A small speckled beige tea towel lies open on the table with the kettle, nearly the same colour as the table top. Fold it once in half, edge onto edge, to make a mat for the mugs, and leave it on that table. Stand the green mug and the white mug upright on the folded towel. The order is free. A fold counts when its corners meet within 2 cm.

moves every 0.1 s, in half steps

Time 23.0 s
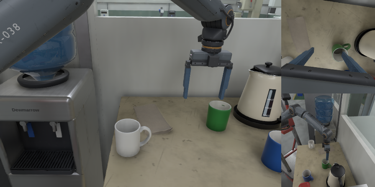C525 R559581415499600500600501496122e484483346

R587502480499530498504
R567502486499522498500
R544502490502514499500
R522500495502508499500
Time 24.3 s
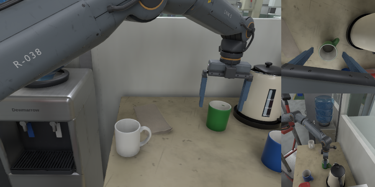C525 R573591412500600500598500481126e494496346

R500554500
R500544500
R500524500
R500508500
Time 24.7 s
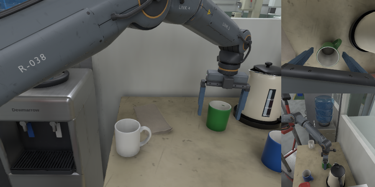C525 R573598412500600500598500481126e495500347

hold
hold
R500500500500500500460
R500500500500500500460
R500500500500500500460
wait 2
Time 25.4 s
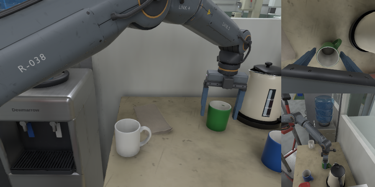C525 R573598412500600500598500481095e495500347

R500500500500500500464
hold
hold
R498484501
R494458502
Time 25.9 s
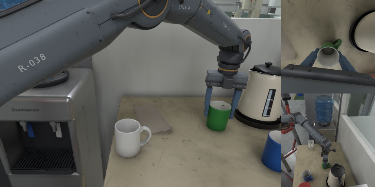C525 R572598412500600500598500481079e495499347

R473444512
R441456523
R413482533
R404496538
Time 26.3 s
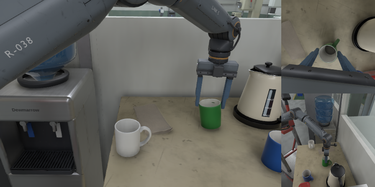C525 R562589416500600501598500481082e487489347

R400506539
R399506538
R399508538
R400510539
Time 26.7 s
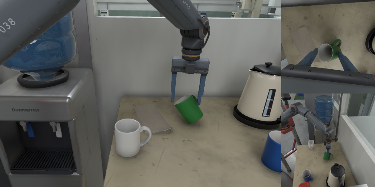C525 R540590424501600500598499481089e476480350

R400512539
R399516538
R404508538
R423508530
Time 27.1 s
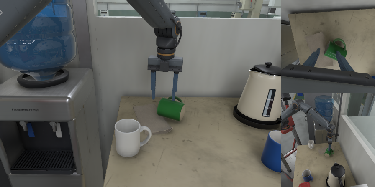C525 R519591433501600500598499480070e466476354

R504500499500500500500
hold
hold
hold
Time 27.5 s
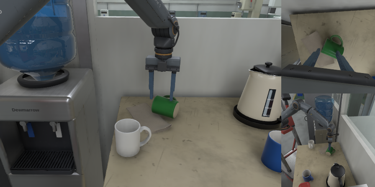C525 R519591432501600500598499481070e466476353

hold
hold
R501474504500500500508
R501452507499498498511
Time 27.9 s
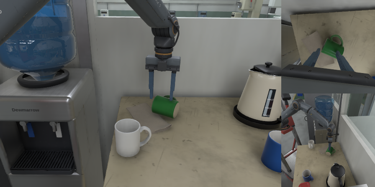C525 R520589433501600500598499481069e466475353

R501460504492486494500
R504486502487474490515
R504498502484470487500
R504498499483470486500
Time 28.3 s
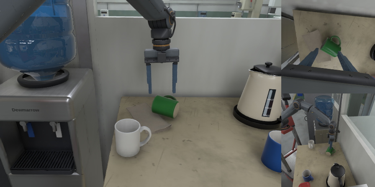C525 R520584433508599493600491496084e463476355

R503498500483470486500
R506496501484468484505
R507496502484468484500
R506498501483470486503
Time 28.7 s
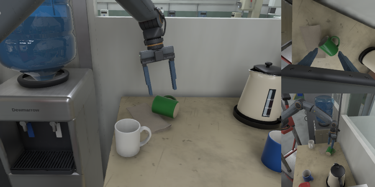C525 R521583434522596485596481521089e460477358

R504500502483470486500
R505498503484470484503
R504496505484468484500
R505498503483468486503
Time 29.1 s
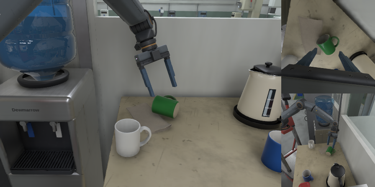C525 R522583434537591480586475545095e456478361

R504498505483470486500
R505498506483470486503
R505496506486470486500
R505496506486470486503
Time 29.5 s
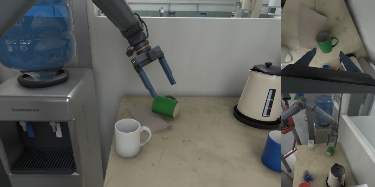C525 R523583435551584479571474566101e452478363

R505496506483470486500
R504498507484470487500
R502500506488476489500
R503498503492486491500
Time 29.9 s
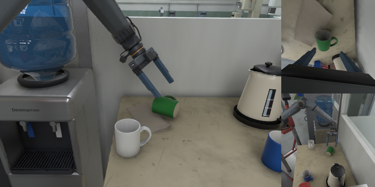C525 R524582437563576482553476581104e449477363

R500500503496492495500
R500500500
hold
hold
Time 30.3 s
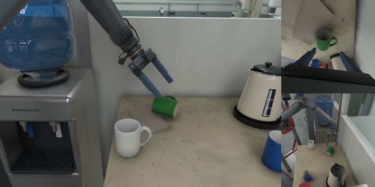C525 R524582437565574483549476584104e448477363

R505514496498500501523
R508530491497500503500
R509538490497498503500
R508536491
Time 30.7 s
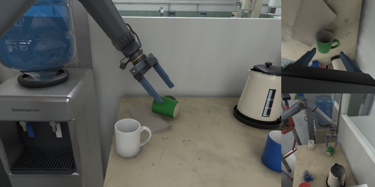C525 R526588435564575482549478585110e450479365

R509534495498498501500
R506532498
R504530502
R503526503
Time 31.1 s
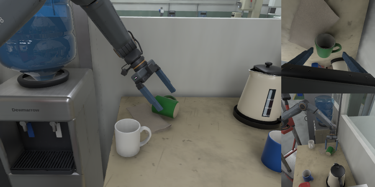C525 R527595435564575482548479585127e451482367

R504526505
R502526506
R502526506
R503524503
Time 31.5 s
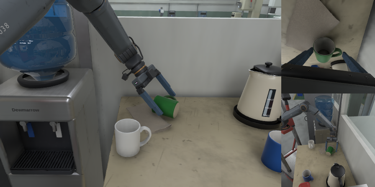C525 R528601436564575482548479585127e452486369

R501516502
hold
hold
R500500500500500500475
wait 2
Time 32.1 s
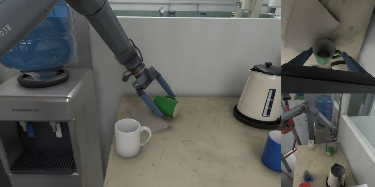C525 R528602437564575482548479585127e453487370

hold
hold
hold
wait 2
R500474500
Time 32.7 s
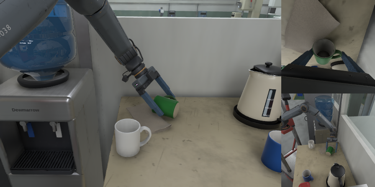C525 R528602437564575482548479585114e453487370

R500448500
R493440501504500505500
R486456502507502512500
R483474501513504518500
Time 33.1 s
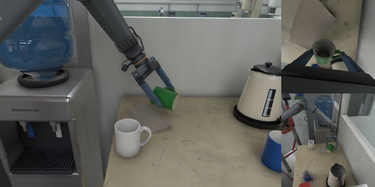C525 R526591437559580485550478584114e452481365

R484490503518504524500
R484500506521504529500
R484500506521504529500
R484500506521504529500
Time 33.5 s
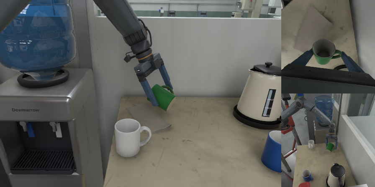C525 R522592438541591497557477579114e455475359

R483498504521504529500
R483500504521504529500
R481502505521504529500
R481502505520504530500
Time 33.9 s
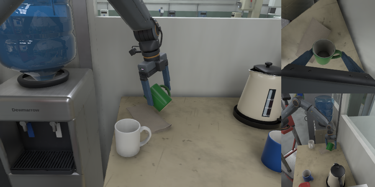C525 R518592439520597511565478573114e458471353

R480500504520504530500
R480500504521504529500
R480500504521504529500
R480500504521504529500
